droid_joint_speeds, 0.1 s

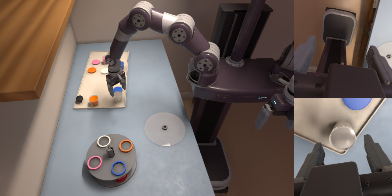R joints 107 47 19 86 0 27 31, -65 -604 83, 0 0 -100, -67 74 0, 74. L joints -34 -3 33 93 0 56 34, 349 -6 323, 0 0 -100, 0 -100 0, 94. Torso joints 768. Base. Camera 745 -434 853, -70 0 -72, 0 100 0

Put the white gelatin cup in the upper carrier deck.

[0.02, 0.22, 0.06, -0.14, 0.00, -0.15, -0.02, 0.21, 0.01, -0.01, 0.00, 0.01, 0.00, 0.00, -0.01, 0.00, 0.000, 0.000, 0.000, 0.00]
